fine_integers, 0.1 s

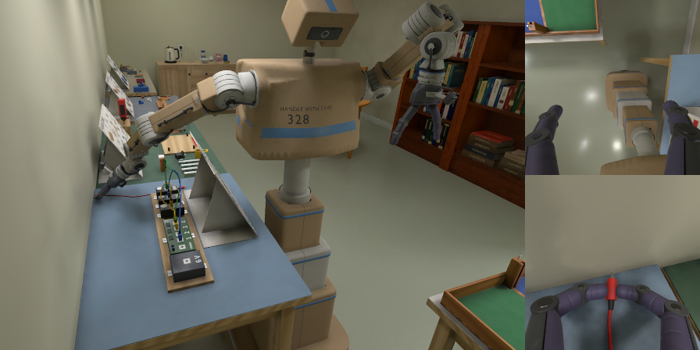R -329 -735 2, -21 -70 -68, -96 28 0, 7, tips 0 -13 129, 0 11 130. L 380 152 417, 0 0 -100, 0 -100 0, 126, tips 0 75 146, 0 -74 147. Base. Camera 1051 -572 705, -84 34 -43, 36 93 4
-32927,-73451,173,14503,-19290,6248,739,0,-1307,12892,0,1091,12987,37983,15187,41694,-31403,0,28,12610,0,7457,14601,0,-7405,14655,0,0,0

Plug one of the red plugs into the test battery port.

-32962,-73544,432,14505,-19286,6246,0,0,-1065,12839,0,876,12865,37963,15194,41697,-31414,-2,15,12610,0,7457,14601,0,-7405,14655,4,2,4
